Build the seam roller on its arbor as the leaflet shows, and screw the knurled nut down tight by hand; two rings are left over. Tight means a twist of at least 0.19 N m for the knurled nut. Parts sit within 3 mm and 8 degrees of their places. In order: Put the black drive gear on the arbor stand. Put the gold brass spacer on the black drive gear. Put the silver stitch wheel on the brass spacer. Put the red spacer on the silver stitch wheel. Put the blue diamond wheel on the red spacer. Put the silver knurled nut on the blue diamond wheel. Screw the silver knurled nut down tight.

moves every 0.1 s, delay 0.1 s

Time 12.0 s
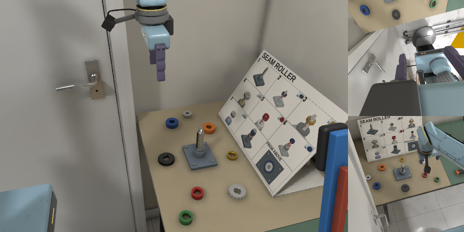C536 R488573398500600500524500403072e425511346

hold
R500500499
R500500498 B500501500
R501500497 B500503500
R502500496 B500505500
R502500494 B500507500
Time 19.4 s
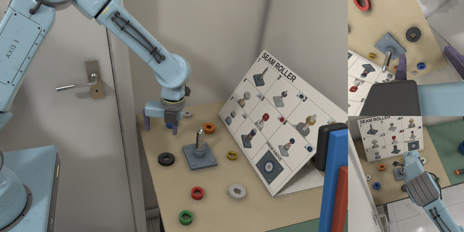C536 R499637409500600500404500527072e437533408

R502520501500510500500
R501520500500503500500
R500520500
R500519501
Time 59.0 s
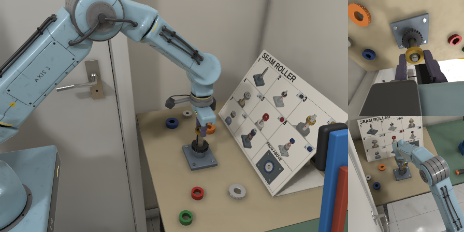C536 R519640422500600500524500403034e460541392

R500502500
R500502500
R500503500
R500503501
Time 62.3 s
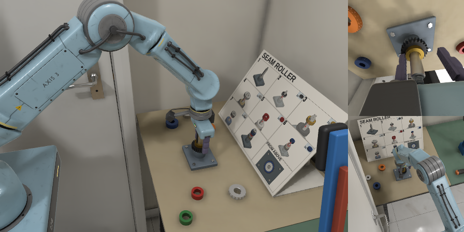C536 R519652422500600500524500403060e464547394

hold
R499501501
R499501502
R499500502
R499499502
hold
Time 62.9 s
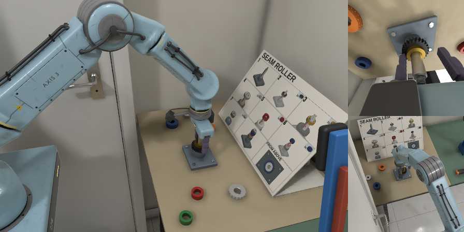C536 R519652422500600500524500403060e463547395

hold
hold
R500497500
R501494500
R500491500
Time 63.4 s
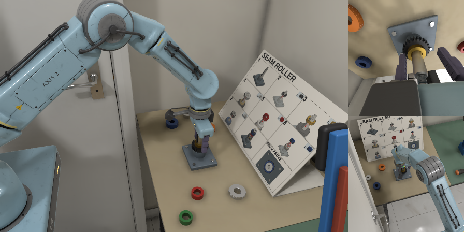C536 R519651423500600500524500403060e463547395

R500488500
R500483500
R500481500
R501480501
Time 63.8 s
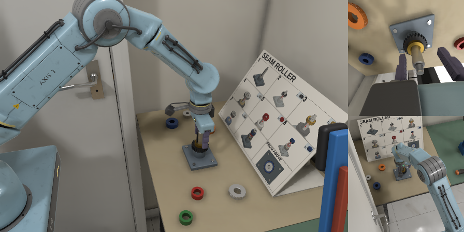C536 R519645423500600500524500403060e461543393

R501481500
R501480498
R501480496500499500500
R502486494500494500500
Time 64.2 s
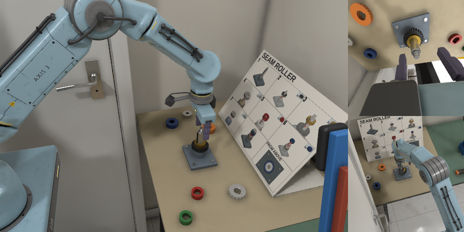C536 R519636422500600500524500403060e458539391

R504491492500488500500
R506494487500485500500
R508496483500483500500
R509497479500482500500
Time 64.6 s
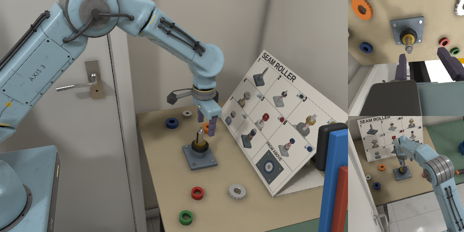C536 R521632418501600500542500409060e459537386

R509498479500483500500
R509499479500483500500
R509500479500482500500
R509502481500482500500
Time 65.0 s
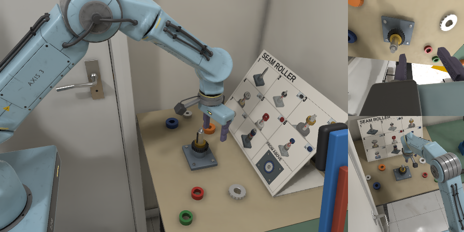C536 R525631410500600500562500422060e461537380

R509503483500483500500
R509505483500483500500
R508507483500482500500
R507507483500483500500
